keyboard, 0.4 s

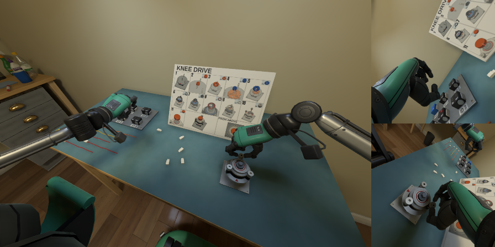R 171 384 240, 1 100 0, -98 1 21, 8, tips 17 30 106, 18 62 107, 7 44 65, -10 41 58, -22 39 53. L -254 312 448, -8 70 71, -52 58 -63, 9, tips 18 -30 107, 18 -64 108, 6 -44 74, -10 -40 66, -22 -39 59. Base. Head 22 36. Camera 453, -3 68 74, 100 5 0

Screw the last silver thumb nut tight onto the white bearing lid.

R> a2 r1 q35 x4 thumb 1 3 -1 index 0 -2 -2 middle -1 0 9 ring 0 -1 7 little 1 0 6 L> x1
